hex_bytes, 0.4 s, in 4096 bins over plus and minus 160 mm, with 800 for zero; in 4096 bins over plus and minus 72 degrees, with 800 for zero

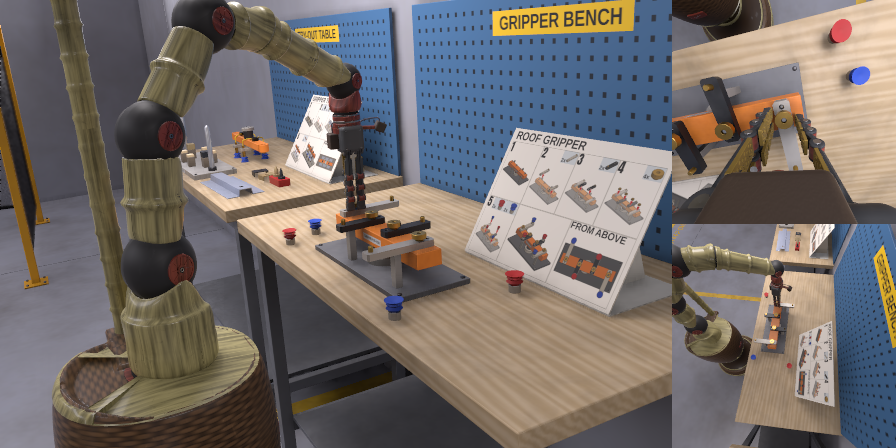R 6 400 1517, 0 100 0, -27 0 96, 36. Base. Camera 521, -2 29 96, 100 8 0

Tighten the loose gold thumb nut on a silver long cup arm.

7FE8107F87FB7FE629E53800800800
